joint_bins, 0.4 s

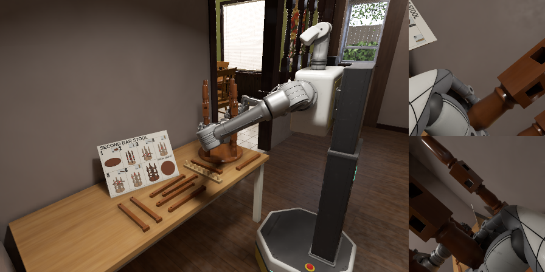R joints 37 32 -3 55 119 -91 -2, 648 -233 861, -54 84 -9, 84 54 5, 27, tips 15 28 133, 25 72 135, 7 72 135, -12 75 132. L joints 51 40 -73 105 147 56 5, 703 16 866, 57 -82 -7, -82 -57 -2, 18, tips 15 -31 134, 25 -65 135, 6 -66 135, -11 -74 130. Torso joints 672. Base. Camera -198 1210 1411, 56 -73 -39, -80 -60 -4

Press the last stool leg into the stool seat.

144 125 126 99 125 113 117 30 128 128 128 128 128 128 128 128 128 128 128 128 125 126 130 134 129 142 123 9 127 128 127 128 128 128 129 127 128 128 128 128 128 128 128 128
